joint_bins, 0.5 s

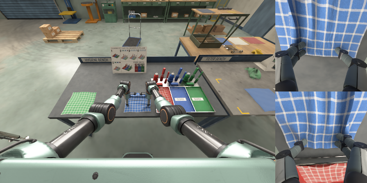R joints 43 -13 31 -9 -75 12, 598 -98 16, 1 1 -100, 100 -1 1, 76, tips 0 -47 145, 12 47 146, -12 45 146. L joints 45 -13 27 -9 -73 12, 600 91 16, 0 -2 -100, -100 0 0, 79, tips 0 47 145, 12 -48 146, -12 -50 145. Torso joints 860. Base. Head 0 52. Camera 127 0 775, 61 0 -79, 0 -100 0

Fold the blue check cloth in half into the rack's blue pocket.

125 128 133 127 126 128 74 128 134 128 128 122 128 128 122 127 125 128 134 127 126 128 62 128 109 125 128 143 127 128 152 127 128 128 128 128 128 128
